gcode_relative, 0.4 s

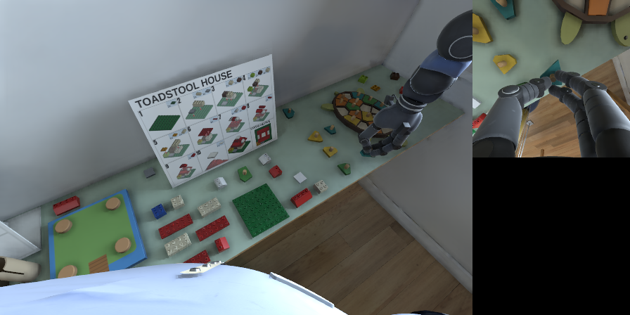R 638 -332 65, 0 0 -100, 10 -99 0, 0, tips 0 -11 177, 15 15 179, -15 6 176. Base. Camera 126 10 613, 56 13 -82, 22 -97 -1

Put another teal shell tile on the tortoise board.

G91 G1 X12.4 Y-0.9 Z21.6 A-0.2 B-0.3 C-15.1 S0.0
